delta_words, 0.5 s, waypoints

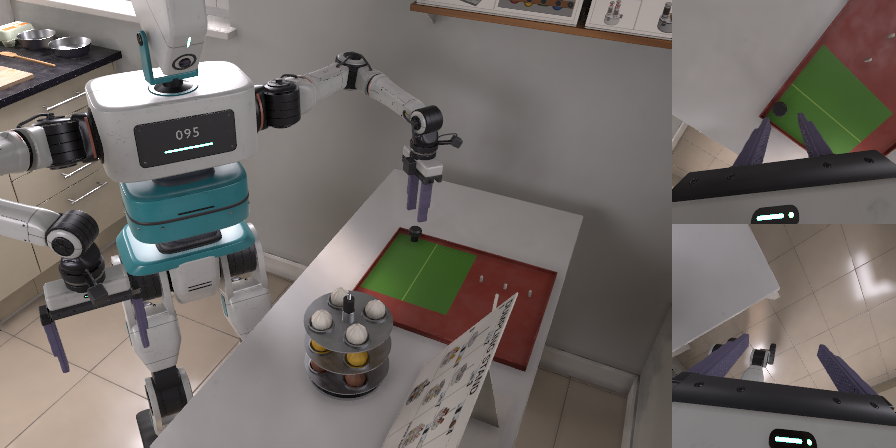R -403 819 787, 0 100 0, -89 0 -45, 128. L 227 870 1347, 0 100 0, 35 0 -94, 51. Base. Camera 1758, 1 56 83, 100 -2 0

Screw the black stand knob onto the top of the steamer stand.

R down 1 tipaway 0 L right 6 down 52 away 9 tipaway 0 B500500500
